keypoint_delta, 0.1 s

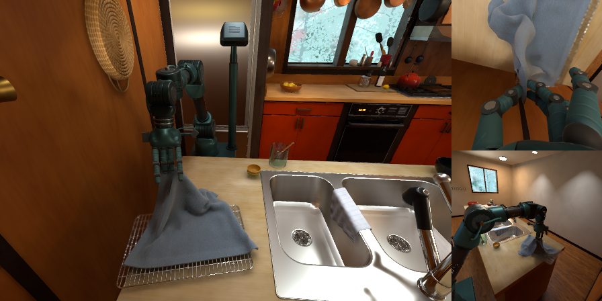R -198 413 560, -2 98 -21, 31 -20 -93, 3, tips 0 -15 144, 35 79 145, 12 6 148, -12 6 147, -35 77 145. Camera 1552, 0 52 85, 100 0 0

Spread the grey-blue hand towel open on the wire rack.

R481528521502500515500504523t500513494i500500500m500487493r500489495l500500500
